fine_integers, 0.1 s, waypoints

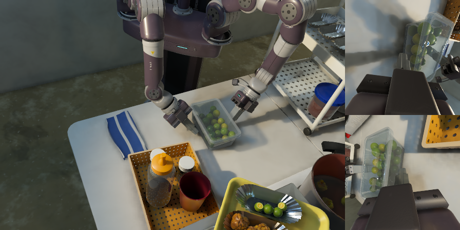R 414 225 36, -1 76 -65, 76 -42 -50, 0. L 312 343 37, 51 -33 -79, 46 -67 58, 0. Camera 1142 304 907, -65 -15 -74, -33 94 9
41409,22503,3639,-21073,-9761,-4342,0,31189,34327,3672,24259,8578,5313,0

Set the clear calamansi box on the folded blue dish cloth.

41278,22759,3665,-21056,-9840,-4308,0,31492,34159,3820,24311,8569,5414,37
